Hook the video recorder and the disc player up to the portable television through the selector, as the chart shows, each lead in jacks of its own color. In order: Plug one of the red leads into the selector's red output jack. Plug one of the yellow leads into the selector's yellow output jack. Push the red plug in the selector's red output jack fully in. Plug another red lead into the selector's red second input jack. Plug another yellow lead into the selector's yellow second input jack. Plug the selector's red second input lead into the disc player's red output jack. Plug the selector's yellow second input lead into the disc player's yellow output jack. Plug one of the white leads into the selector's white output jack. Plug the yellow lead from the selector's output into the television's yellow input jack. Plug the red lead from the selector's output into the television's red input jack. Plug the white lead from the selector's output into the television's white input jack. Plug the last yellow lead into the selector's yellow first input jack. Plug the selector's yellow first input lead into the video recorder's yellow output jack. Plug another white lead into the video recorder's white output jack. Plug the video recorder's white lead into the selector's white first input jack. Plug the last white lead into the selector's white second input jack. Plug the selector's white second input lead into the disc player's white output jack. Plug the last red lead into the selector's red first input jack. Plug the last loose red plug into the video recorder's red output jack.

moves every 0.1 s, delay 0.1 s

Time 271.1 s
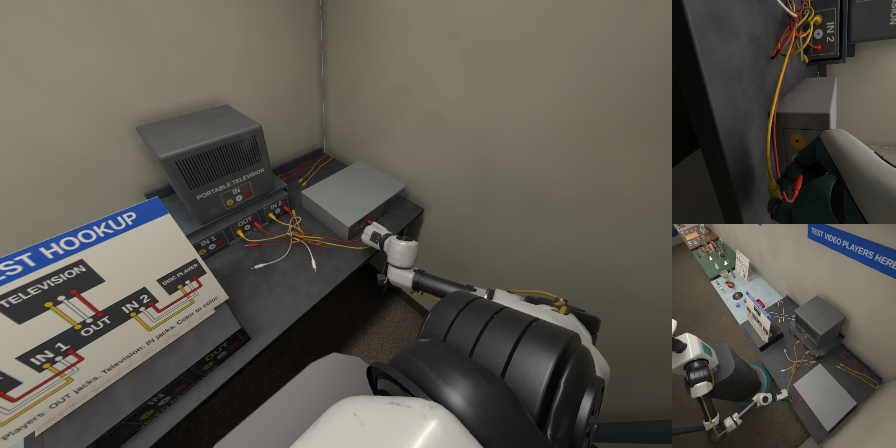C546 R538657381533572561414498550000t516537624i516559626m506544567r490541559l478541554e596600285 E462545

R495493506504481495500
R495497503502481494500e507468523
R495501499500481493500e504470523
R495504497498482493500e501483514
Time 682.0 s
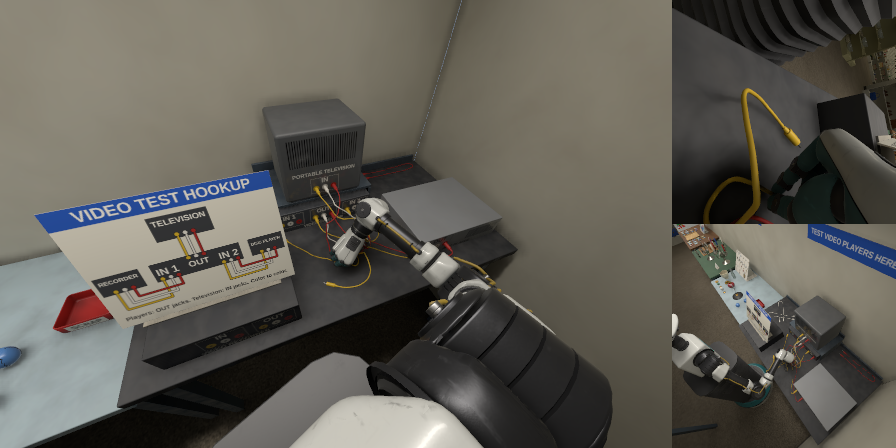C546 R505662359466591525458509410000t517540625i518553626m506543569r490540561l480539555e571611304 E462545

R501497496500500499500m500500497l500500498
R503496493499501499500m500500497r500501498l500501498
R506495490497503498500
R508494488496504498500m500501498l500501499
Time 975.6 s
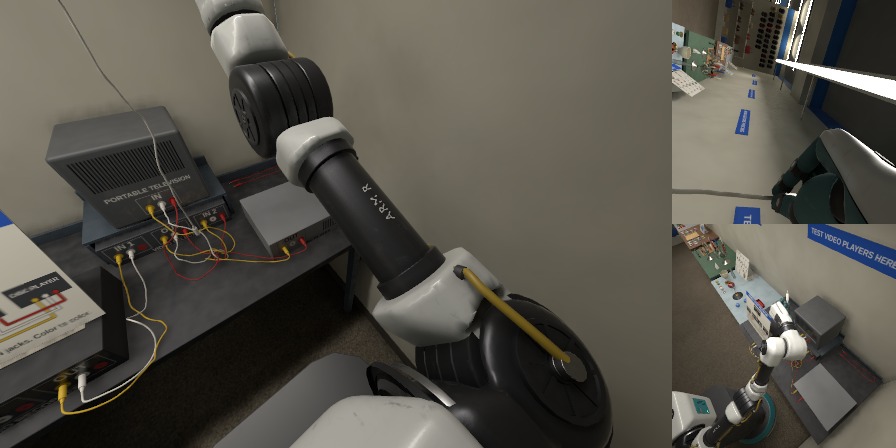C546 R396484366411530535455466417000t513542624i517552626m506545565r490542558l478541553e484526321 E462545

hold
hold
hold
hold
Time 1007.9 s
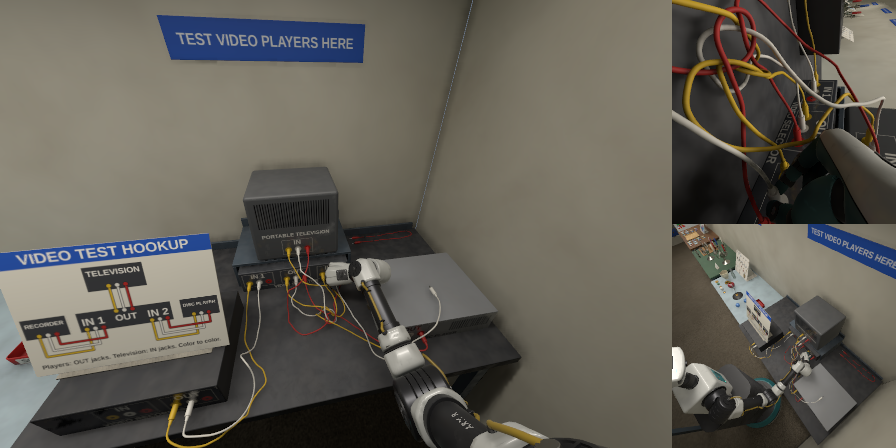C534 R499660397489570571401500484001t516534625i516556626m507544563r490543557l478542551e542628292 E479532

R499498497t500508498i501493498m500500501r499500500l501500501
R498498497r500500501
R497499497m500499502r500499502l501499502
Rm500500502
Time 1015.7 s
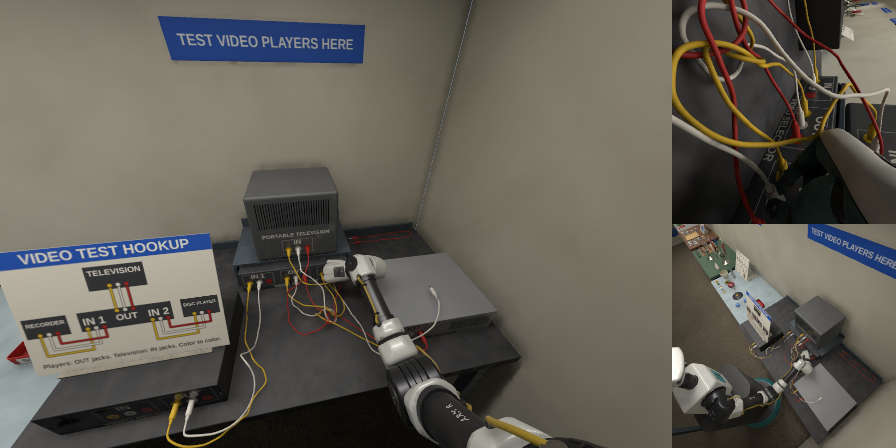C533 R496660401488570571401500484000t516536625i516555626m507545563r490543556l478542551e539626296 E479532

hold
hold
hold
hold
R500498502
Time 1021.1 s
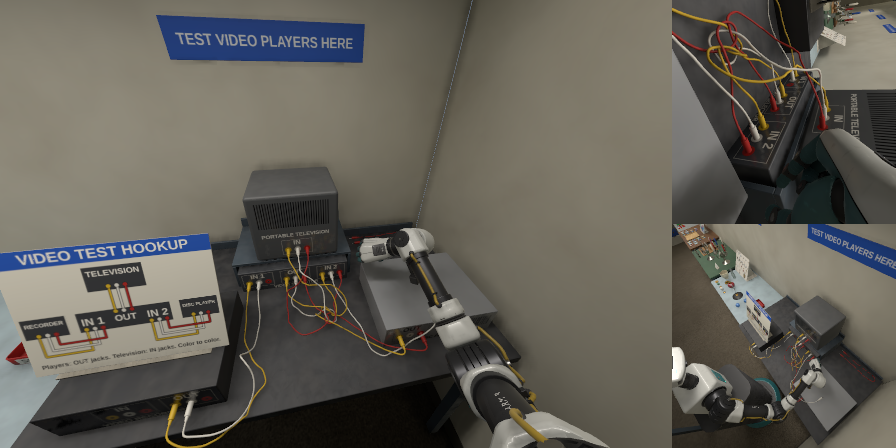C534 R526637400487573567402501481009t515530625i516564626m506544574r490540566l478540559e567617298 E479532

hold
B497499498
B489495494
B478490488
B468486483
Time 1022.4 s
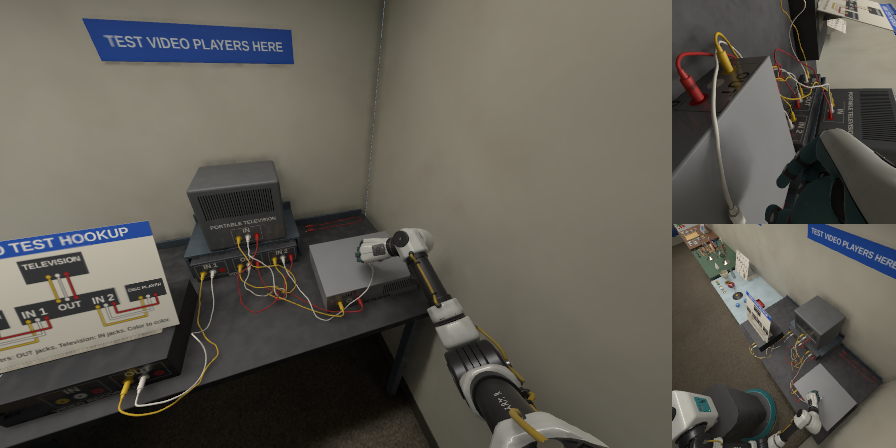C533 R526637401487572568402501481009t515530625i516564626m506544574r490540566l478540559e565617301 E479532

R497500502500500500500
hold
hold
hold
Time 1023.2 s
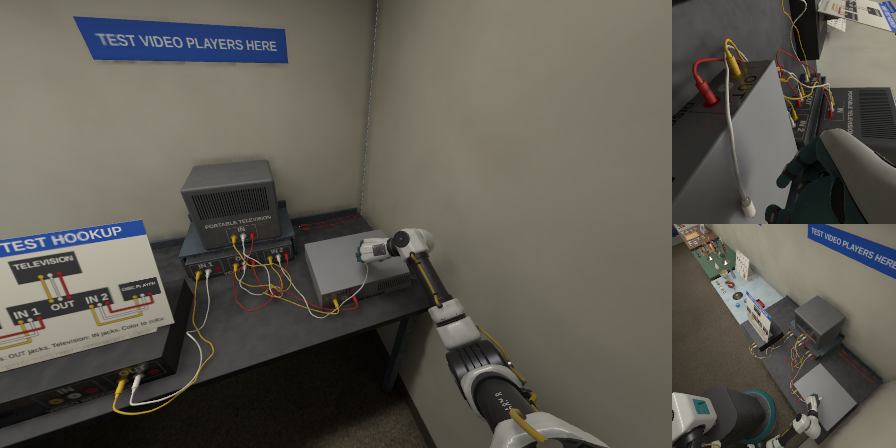C533 R526637400487572568402501481009t515530625i516564626m506544574r490540566l478540559e568617298 E479532

R500500501
R504508507502499500500t500499500i499501500
R508515513503498501500
R506512511503498501500
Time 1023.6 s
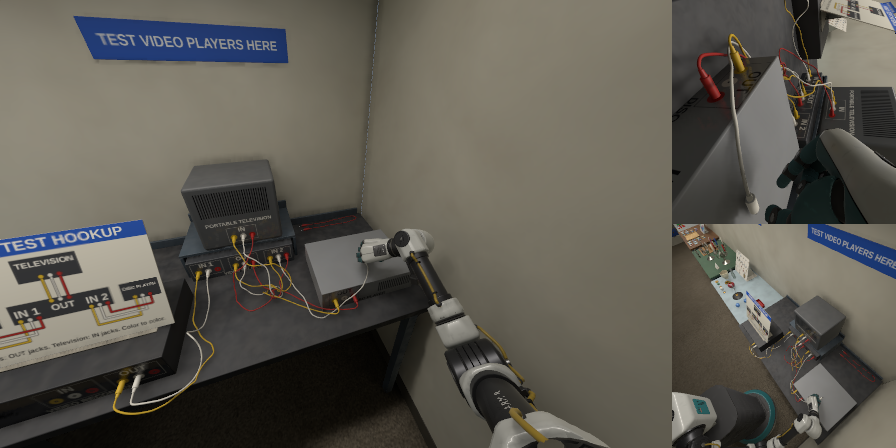C534 R528640402486572569402501480010t515529625i515564626m506544574r490540566l478540559e567616299 E479532

hold
Ri500500499
R499498498
hold
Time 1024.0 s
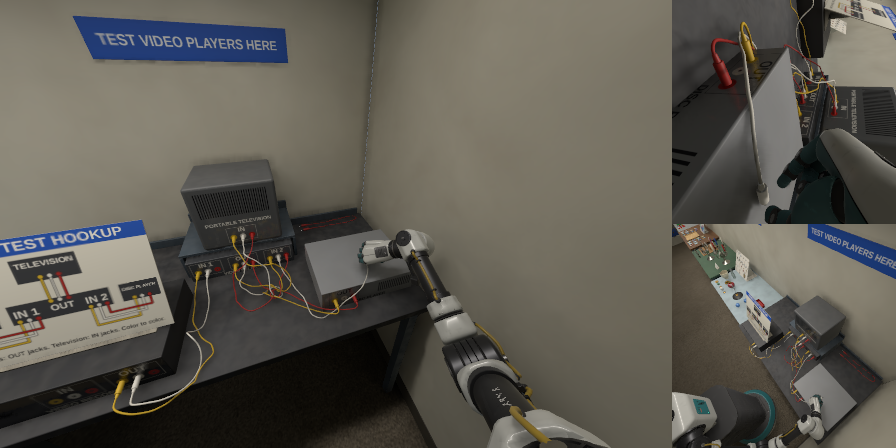C534 R529642405485570570402500478010t515529625i515564625m506544575r490540566l478540559e566615300 E479532

hold
R500503501501501500500
R500507502502501500500
R499511501502501500500
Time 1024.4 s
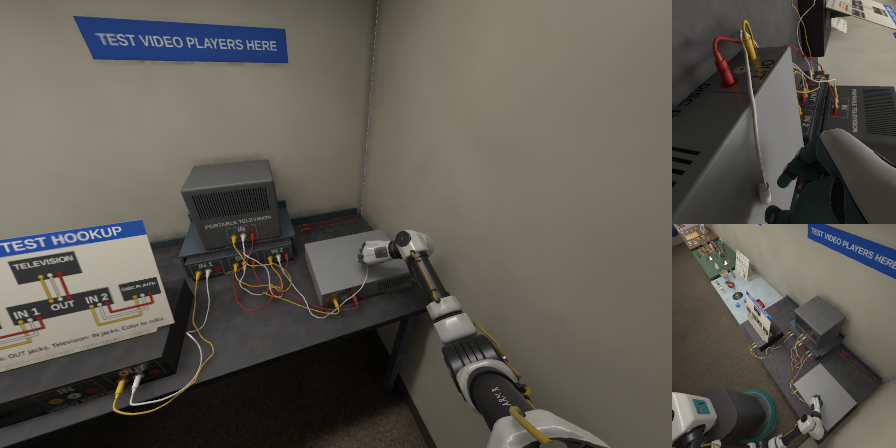C534 R529643405485570570402501479010t515529625i515564625m506544575r490540566l478540559e566615300 E479532

R498509500
R499506499
hold
hold
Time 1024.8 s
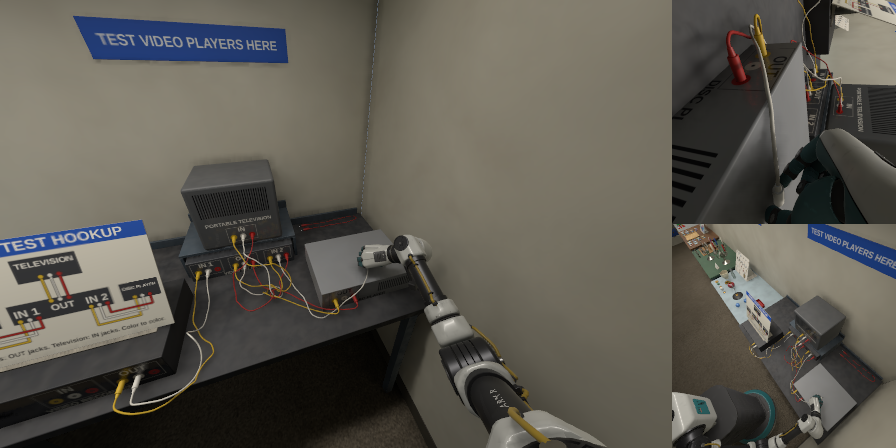C534 R529647406486569571402501480010t515529625i515564625m506544575r490540566l478540559e565617300 E479532

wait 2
R499499499t500506500i500496501
hold
R499499499t500506500i500495500
Rt500506499i501492499
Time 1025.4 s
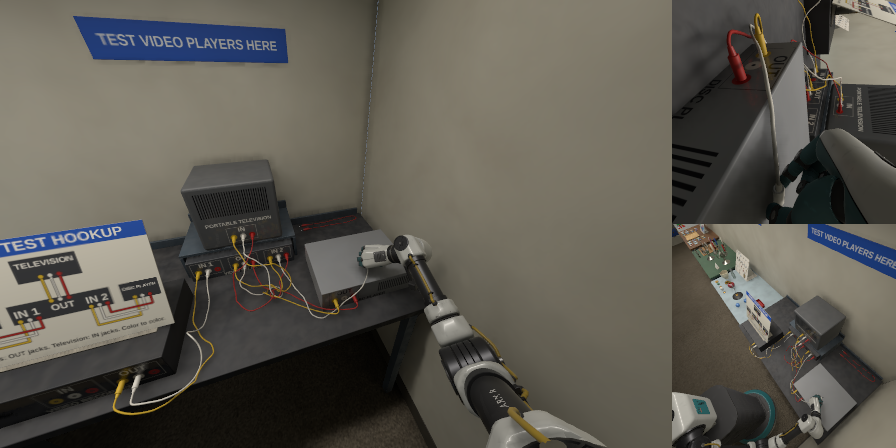C534 R529647406486569571402501480005t515533625i515562626m506544574r490540566l478540559e565617300 E479532

Rt500505500i501492500
Rt501503499i501495499
R500500499500500500500t501508497i501492496m500500498r500500499l501500499
Rt502513495i503487494m500500497r500500497l501500497
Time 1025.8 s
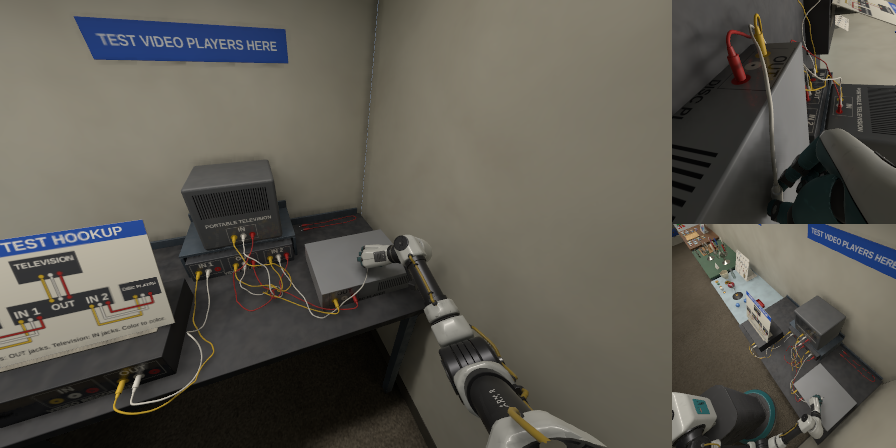C534 R529647406486568571402501480001t515535625i515559627m506544574r490540566l478540559e565617300 E479532

Rt502515495i503487494m500500497
Rt501513496m500500497r500500497l501500498
R500500498500500500500i502486495m500500497r500500497l500500498
Rm500500497l500500498
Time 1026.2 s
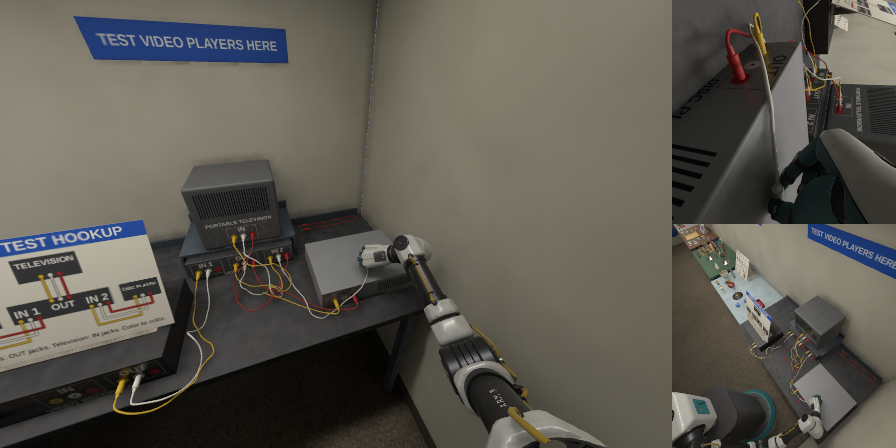C534 R529647406485568572402500480000t515537624i516559626m506544571r490540563l479540556e565616300 E479532

Rm500500497r500500497l500500498
R500499498
R500498498t502512496m500500497r500501497l500501498
R500495498
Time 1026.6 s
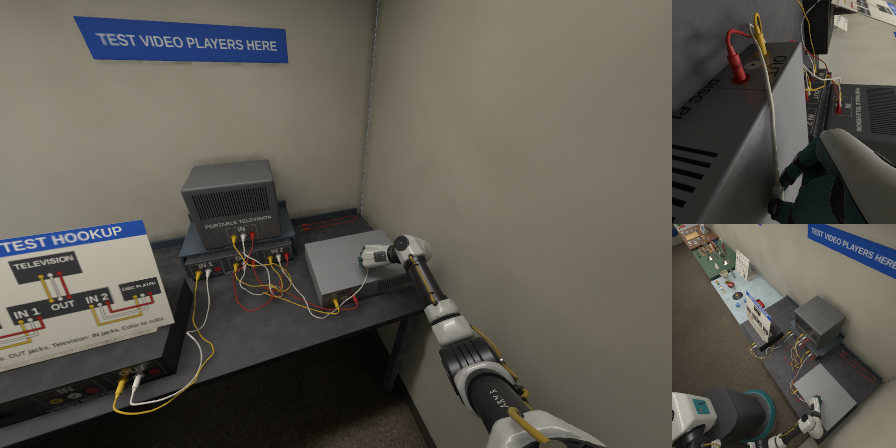C534 R529647406485568572402500480000t515537624i516559626m506544567r490540559l479540553e565617300 E479532

R500493497t502510497i502488496m500500497r500501498l500501498
R500490495t501507498i501492497r500501499l500501499
R500489493t501505498i501494498r500502500
R500488490m500500501l500500501
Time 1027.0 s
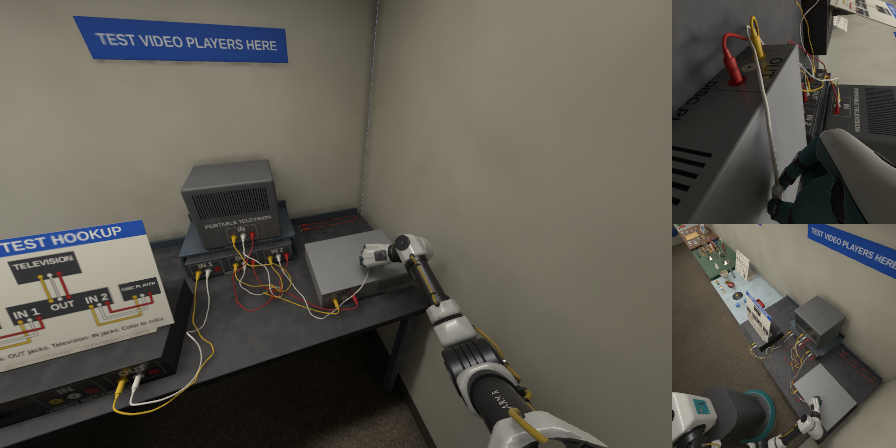C534 R529645405485568571402500480000t515536624i516559626m506544564r490541557l478541551e566617299 E479532

R500489487
R501491488r500500501
hold
R499497497
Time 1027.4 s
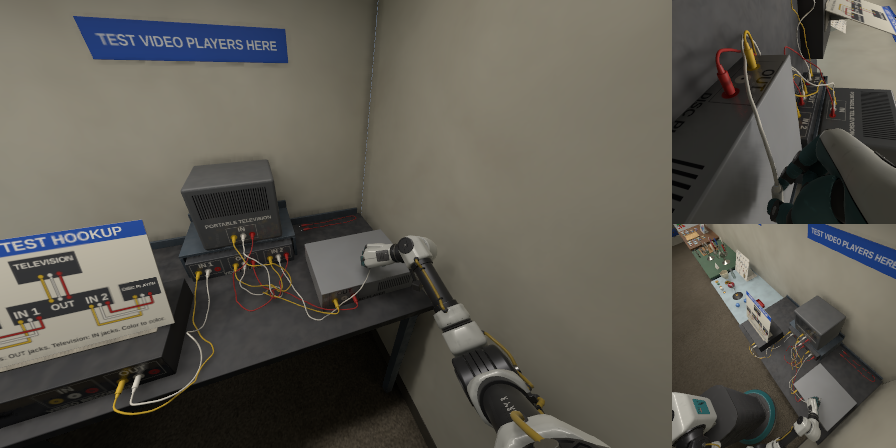C534 R529641401485568572402500480001t515536624i516559626m506544565r490542558l478541552e570617296 E479532

hold
hold
R500498493
R500498487
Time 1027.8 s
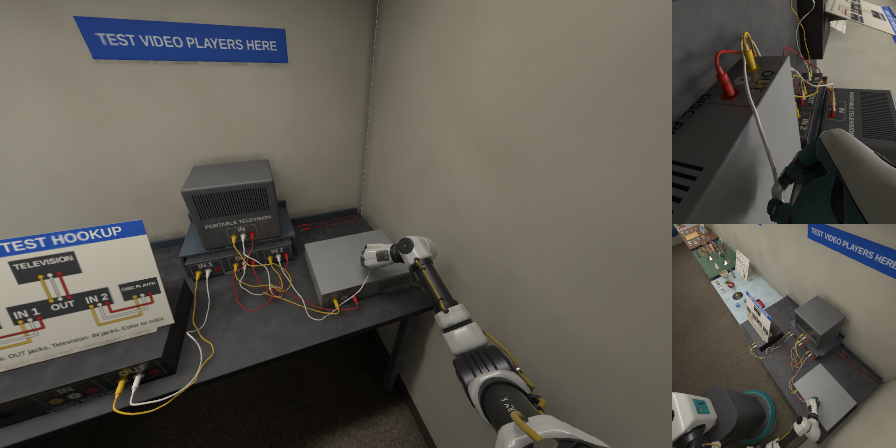C534 R529641401485568572402500480001t515536624i516559626m506544565r490542558l478541552e571617296 E479532

R500497481
R500497477500499500500
R500498473
R499499472501499500500
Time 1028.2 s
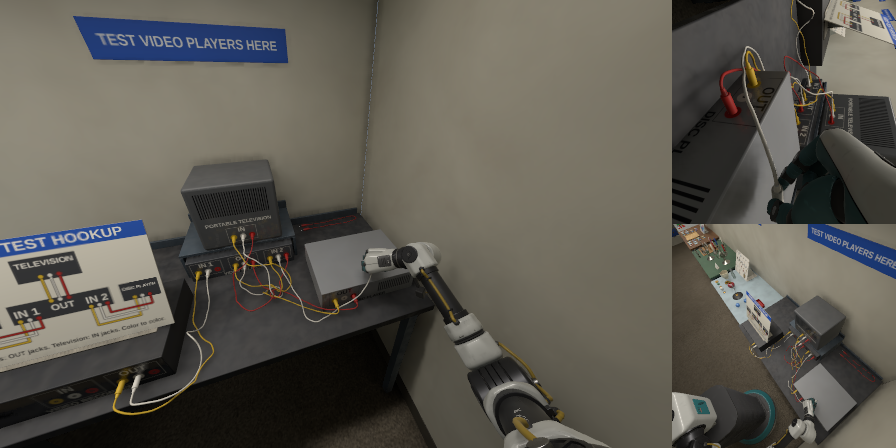C534 R529641393485568571402500479001t515536624i516559626m506544565r490542558l478541552e576618291 E479532

R498499471
R498498472500499500500
R497498472500498500500
R496499473
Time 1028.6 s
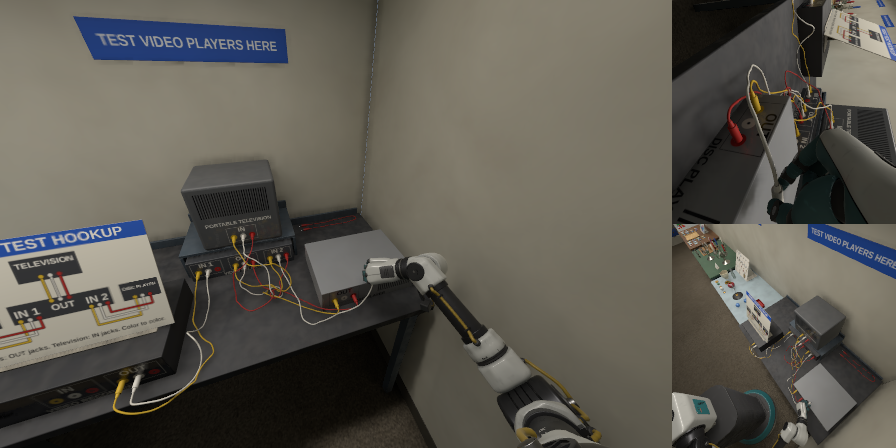C533 R529641383484568572402500478001t515536624i516559626m506544565r490542558l478541552e585618282 E479532

R494502473501498501500
R492504474501498500500
R490505475501497500500
R489505475
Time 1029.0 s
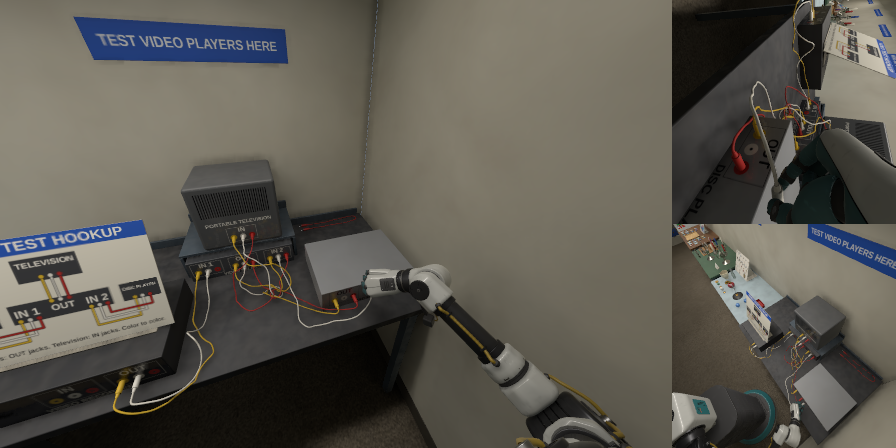C533 R527642372482567572403501476001t515536624i516559626m506544565r490542558l478541552e592616275 E479532

R488507478500497501500
R486510481500497501500
R484514485501497500500
R482517488501497500500
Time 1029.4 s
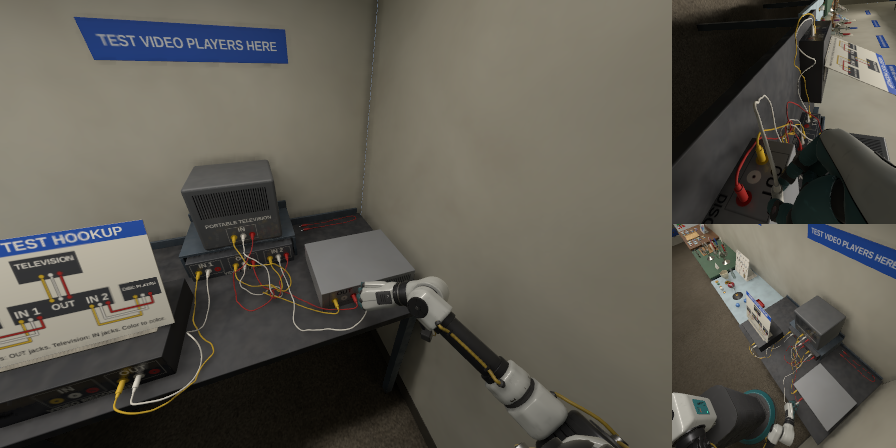C533 R522646364479566572404500472001t515536624i516559626m506544565r490542558l478541552e593617269 E479532

R484517492
R487514495501498500500
R490511497
R492508498
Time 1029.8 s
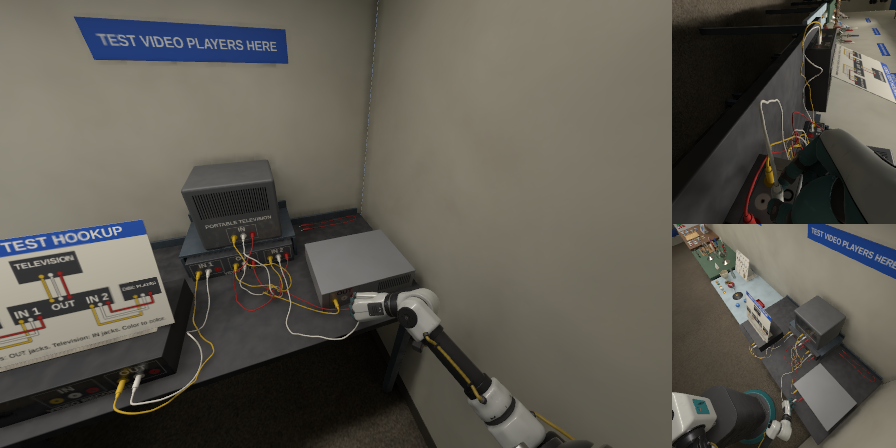C533 R516653361477565572405500469001t515536624i516559626m506544565r490542558l478541552e584625265 E479532

hold
R498500499
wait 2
R498501501501499500500
R496504503501498501500
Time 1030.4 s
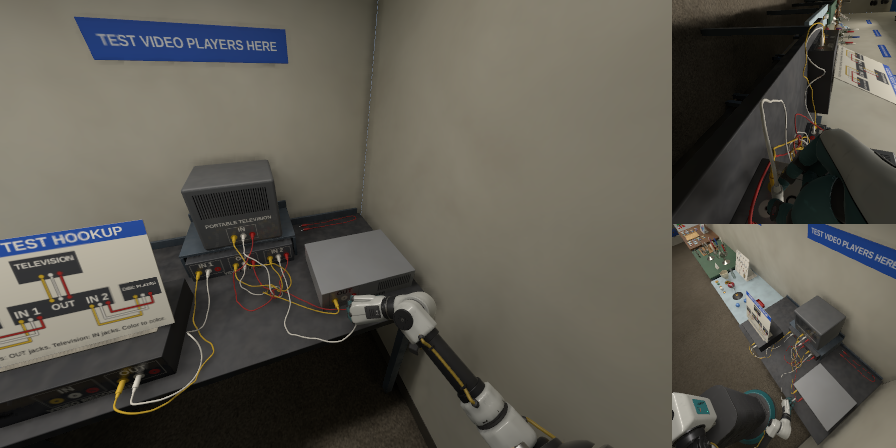C533 R515655361477565572405500469001t515536624i516559626m506544565r490542558l478541552e581628264 E479532

R493508505502497501500
R492510507502496501500
R493511507502496501500
R494510508502497501500
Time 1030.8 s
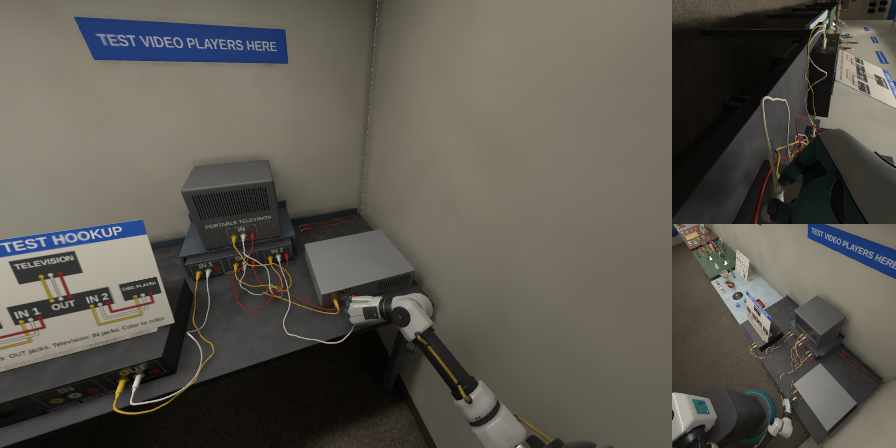C533 R513658363473563573406500465001t515536624i516559626m506544565r490542558l478541552e578629265 E479532

R496507506
R497503505
R498500502
hold
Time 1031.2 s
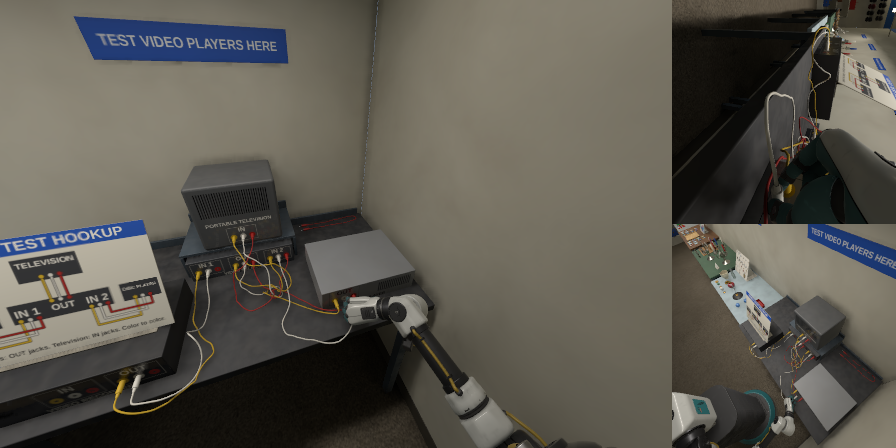C533 R511661366471562573407500463001t515536624i516559626m506544565r490542558l478541552e574631267 E479532

hold
hold
hold
R499499501
R499498502
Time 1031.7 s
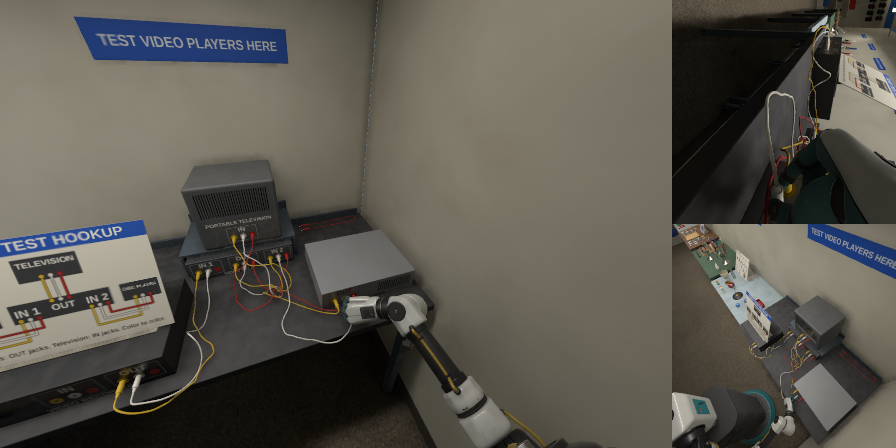C533 R511661366471562573407500463001t515536624i516559626m506544565r490542558l478541552e574631267 E479532

R499498502
R499498502
R499498503
R498498503
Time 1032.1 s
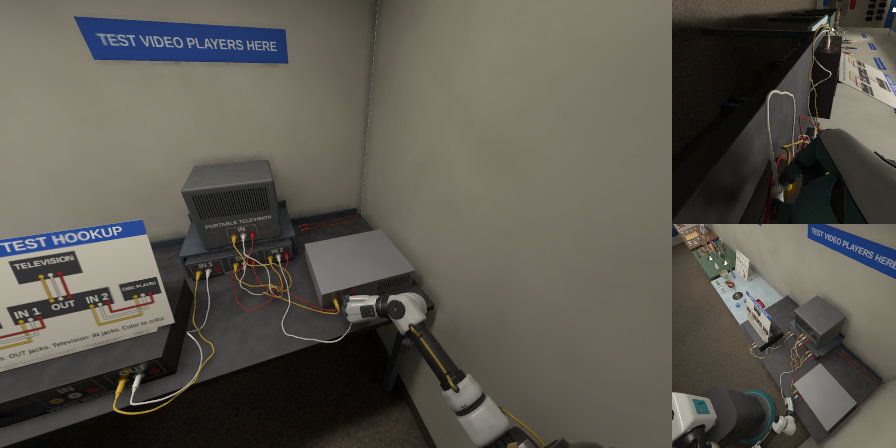C533 R511661367471562573407500463001t516536624i516559626m506544565r490542558l478541552e573631268 E479532

R498498502
R498498502
R498498502
R498498502
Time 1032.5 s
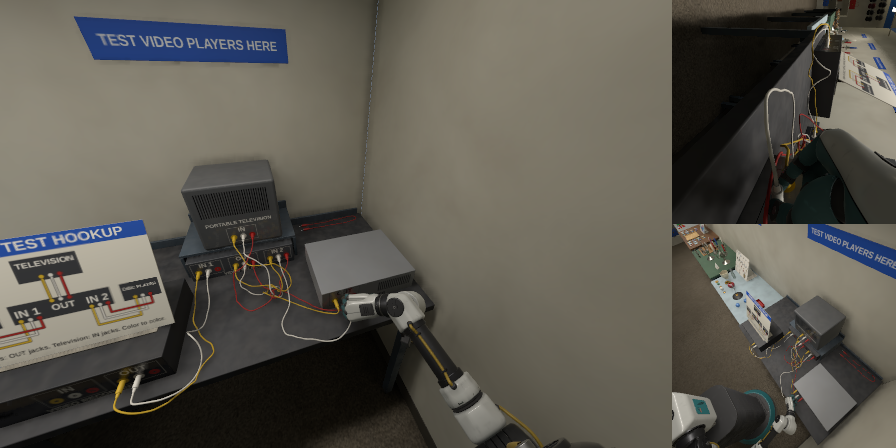C533 R511661368471562573407500463001t516536624i516559626m506544565r490542558l478541552e572631269 E479532

R499499502
R499499502
hold
R498498501
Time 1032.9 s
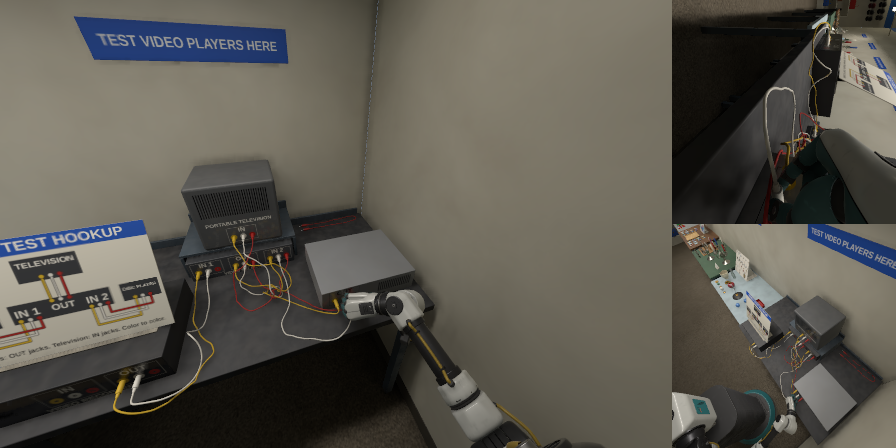C533 R510661369471562573407500463001t516536624i516559626m506544565r490542558l478541552e572631270 E479532

hold
hold
Rt500507498i501492497
Rt500510497i501489496r499500499
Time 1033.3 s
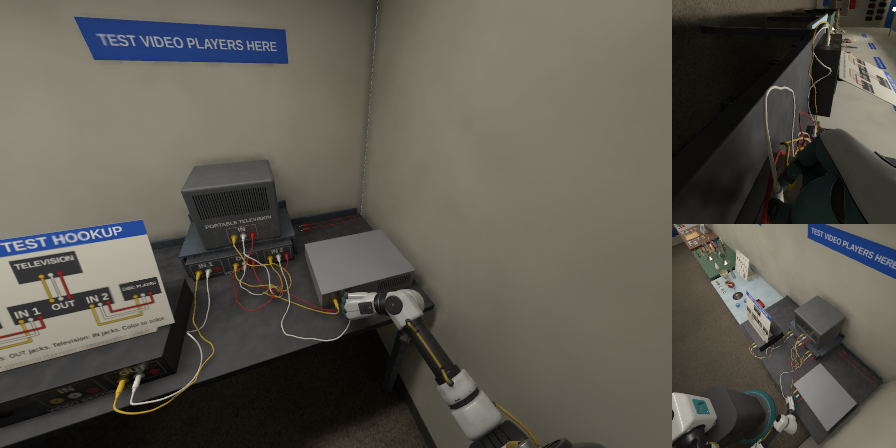C533 R510661369471562573407500463000t516536624i516559626m506544565r490542558l478541552e571631270 E479532

R498499501t500512497i501488496m500501499r499501498l500500499
R498499502t500507498i501492498
R498499503t500509497i502491497
R498499503t500510497i502489496m500500499
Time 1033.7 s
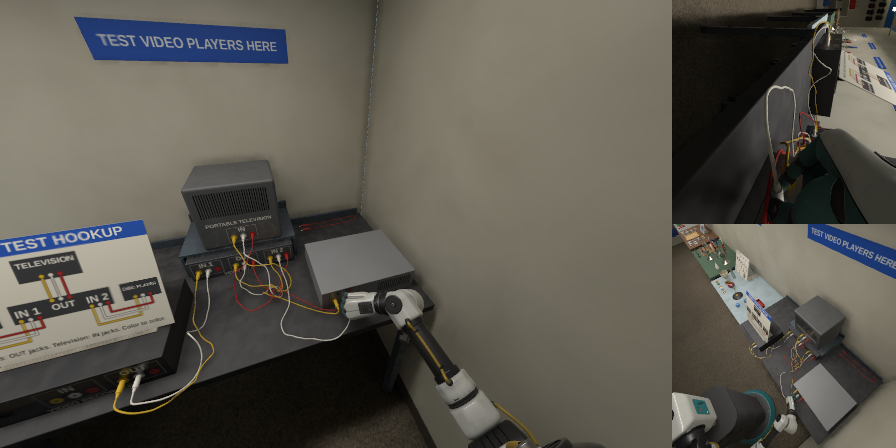C533 R510661370471562573407500463000t516536624i516559626m506545564r490543557l478541552e571631270 E479532

Rt500511497i502487496
Rt500513496i502486495m500500499r500500499
Rt500514495i502485495l501501499
hold
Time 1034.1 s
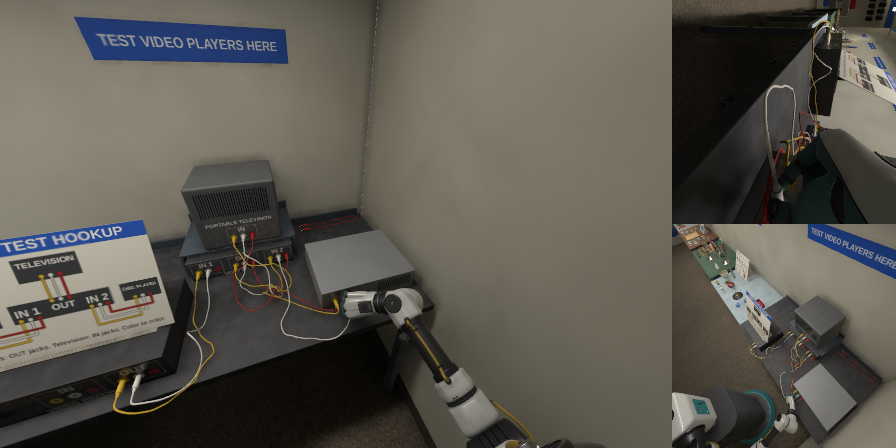C533 R510661370471562573407500463000t516536624i516558626m507545563r490543556l478541551e570631271 E479532

hold
R498499501t500516494i502483493
R498499503i503483493
Rt500517494
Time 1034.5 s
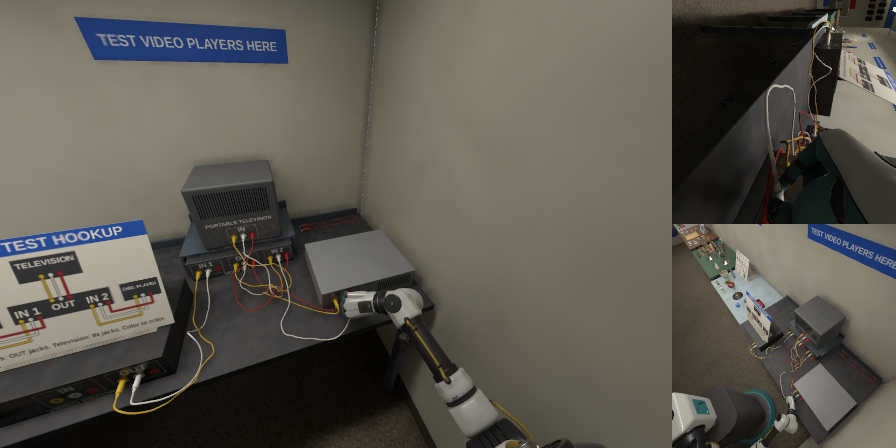C533 R510661370471562573407500463000t516537624i516558625m507545563r490543556l478542551e570631271 E479532

R498499504
R497499504
R497499505
R498499504
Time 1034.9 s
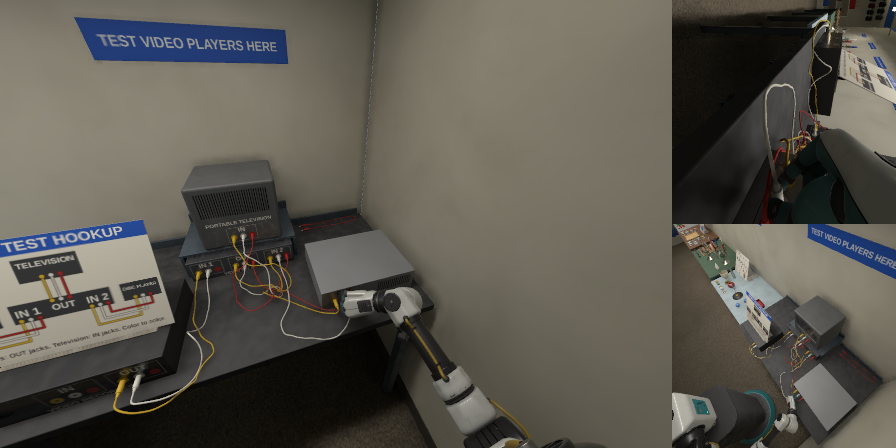C533 R509661371471562573407500463000t516537624i517558625m507545563r490543556l478542551e569631272 E479532

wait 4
R499499503
R499498504
hold
R498499505
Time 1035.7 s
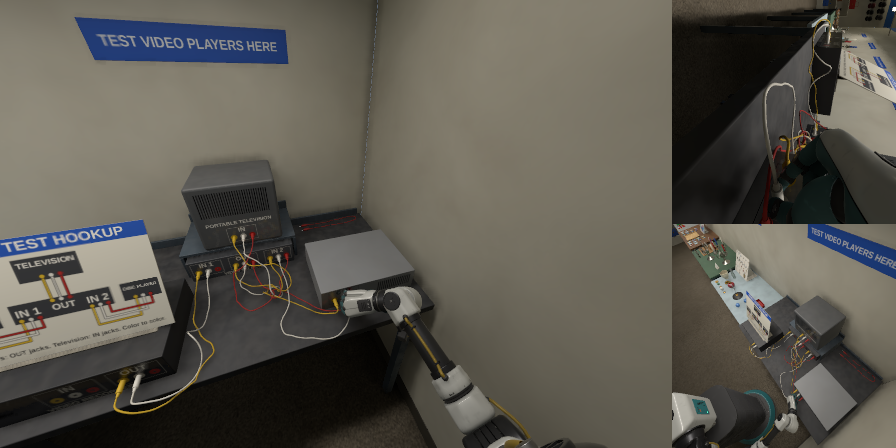C533 R510661372470562573407500463000t516537624i517558626m507545563r490543556l478542551e569631273 E479532

hold
hold
hold
hold
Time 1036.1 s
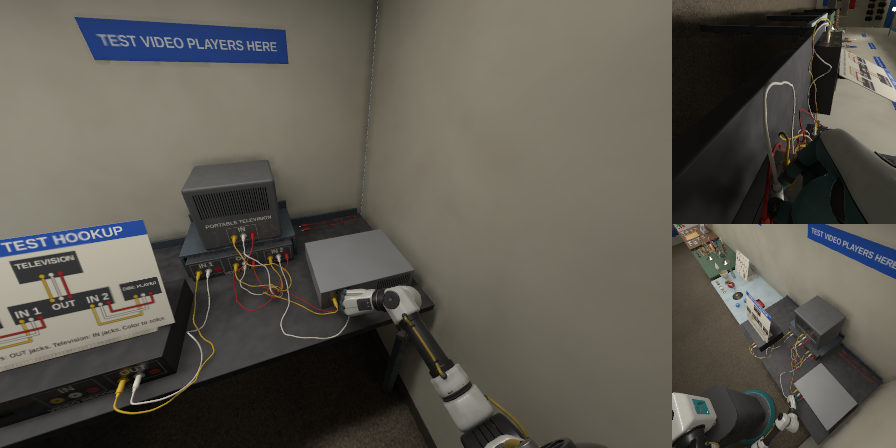C533 R509661372470562573407500463000t516537624i517559626m507545563r490543556l478542551e569631273 E479532

hold
hold
R499499503
R499499504
R498499504
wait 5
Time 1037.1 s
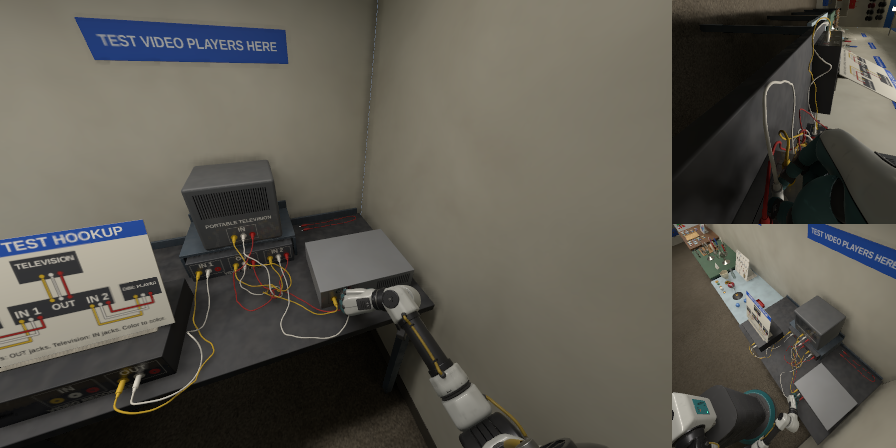C533 R509661373470562573407500463000t516538624i517559626m507545563r490543556l478542551e568631273 E479532

R500498501
R500498500
hold
hold
R498498504
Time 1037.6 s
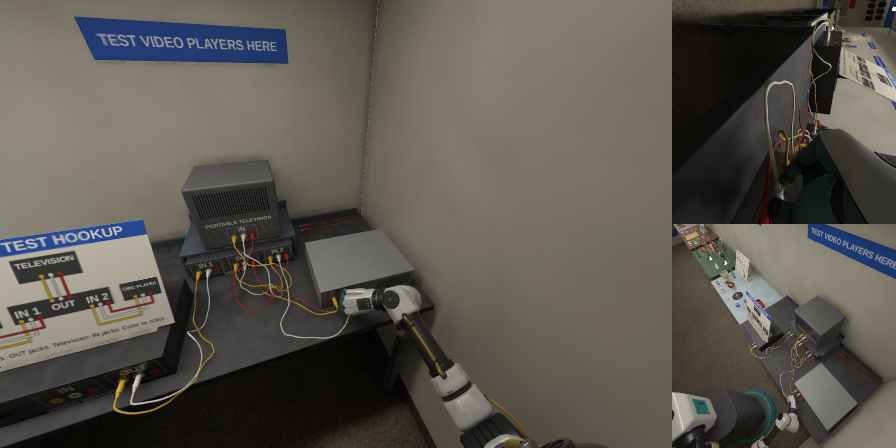C533 R509661373470562573407500463000t516538624i517559626m507545563r490543556l478542551e569631273 E479532

R497498507
R497498507
R498498506
hold
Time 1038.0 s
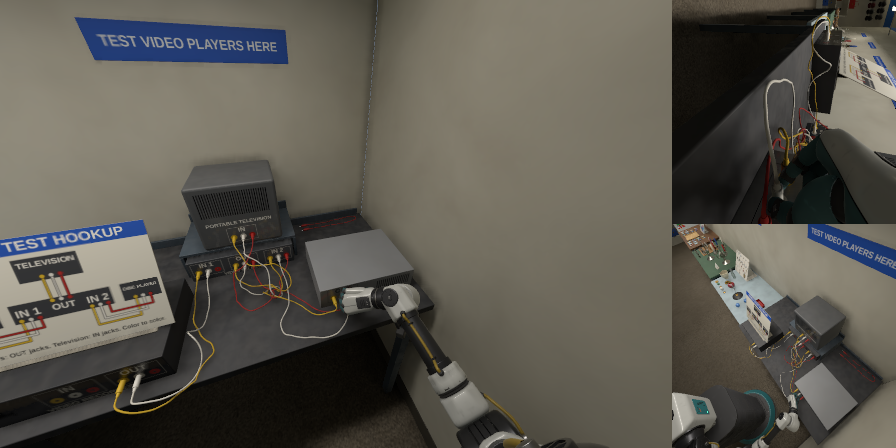C533 R509661374470562573407499463000t516538624i517559626m507545563r490543556l478542551e567631274 E479532

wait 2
R499499501t501515494
R499499500
R500499499
R500499498
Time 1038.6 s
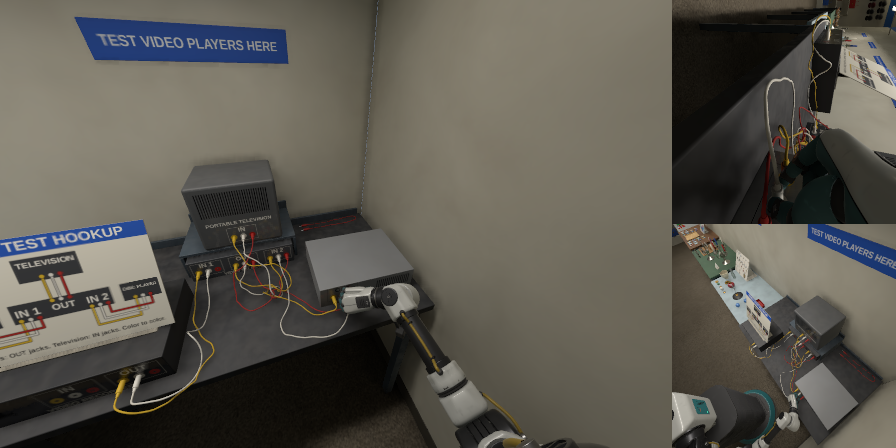C533 R509661374471562573407500463000t516538624i517559626m507545563r490543556l478542551e567631274 E479532

hold
Rt501513496i501484495
Rt501508498i501490497
Rt501506498i501491497
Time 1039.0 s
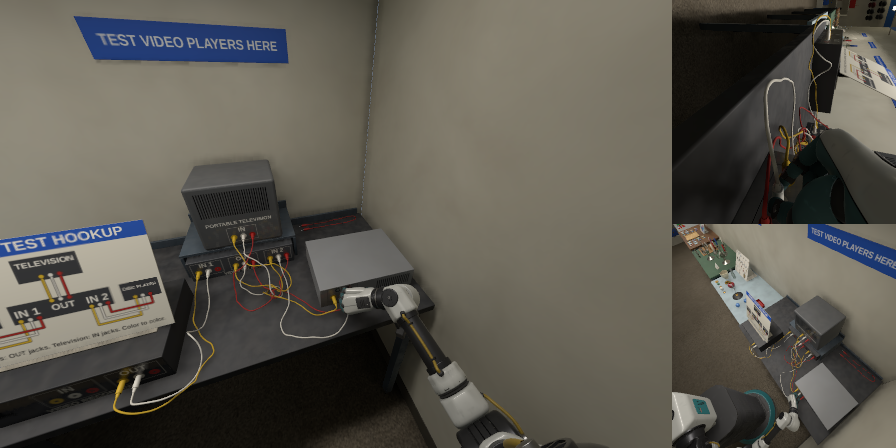C533 R509661374471562573407500463000t515537624i516559626m507545563r490543556l478542551e567631274 E479532

Rl500500501
hold
Rt501508498i501489497
Rt501507498i501490497
Rm500500501r500500501
hold
Rt501508498
Rt501510497i502488496r500500499
Rt501508498i502489497m500500499
Rt501507498i502490497
hold
Rm500500501
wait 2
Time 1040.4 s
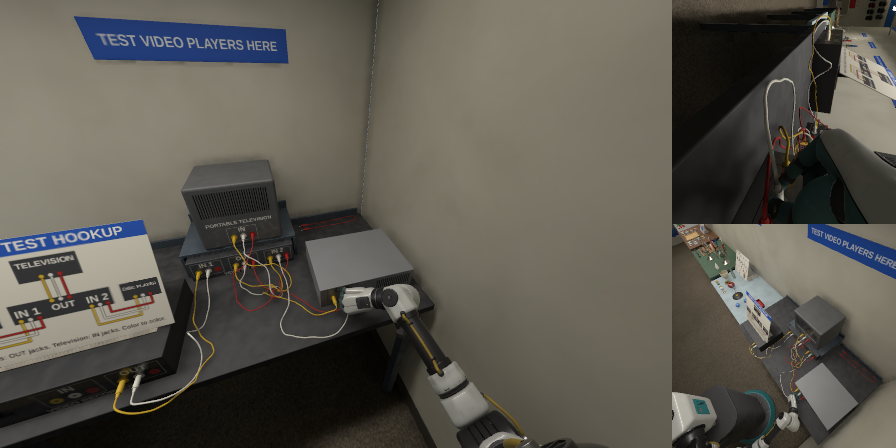C533 R509661374471562573407500463000t515537624i516559626m507545563r490543556l478542551e567631274 E479532

hold
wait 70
R499499499
R498499499
R498498499
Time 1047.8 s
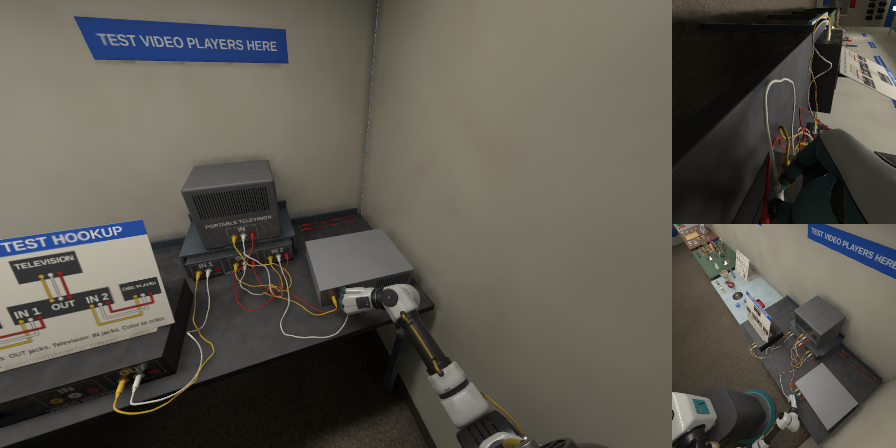C533 R509661374471562573407500463000t515537624i516559626m507545564r490543556l478542551e567631274 E479532

R498498500
R498498501
hold
R498499502t501509497i501489496
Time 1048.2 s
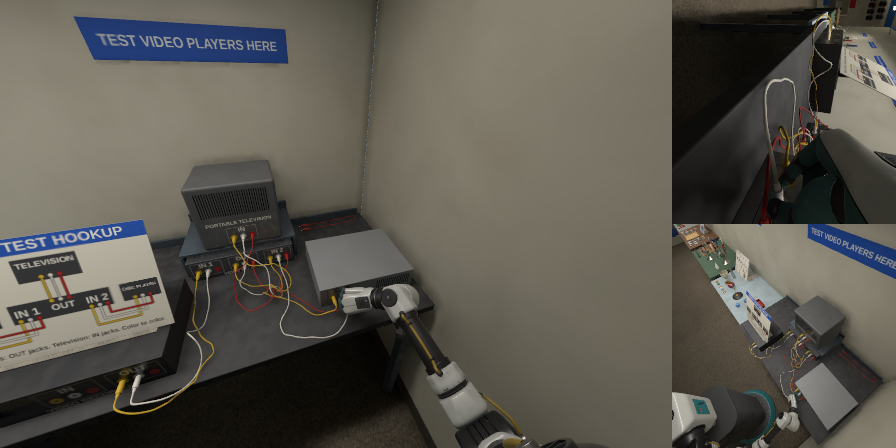C533 R508661374471562573407500463000t516537624i516559626m507545564r490543556l478542551e567632274 E479532

Rt501511496i501487495m500500499
Rt502513496i502486495
Rt501514495i502485494
Rt501516495i503483494
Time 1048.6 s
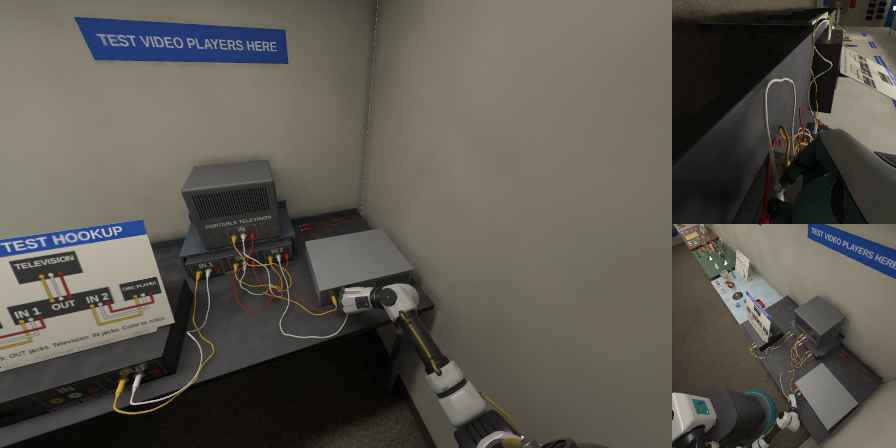C533 R508661374471562573407500463000t516537624i516558625m507545563r490543556l478542551e566632274 E479532

Rt501517494i503483493
Rl500500499
hold
hold
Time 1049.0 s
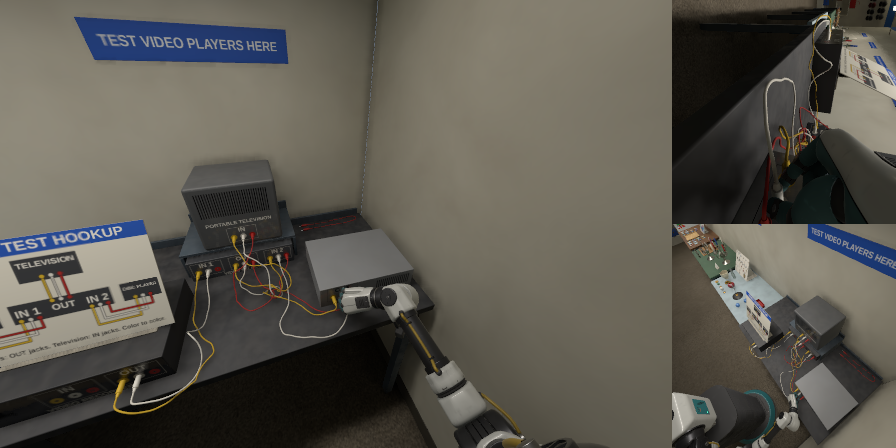C533 R508661374471562573407500463000t516537624i516558625m507545563r490543556l478542551e566632274 E479532

R498498502
R498498503
R498498504
R498499504
hold
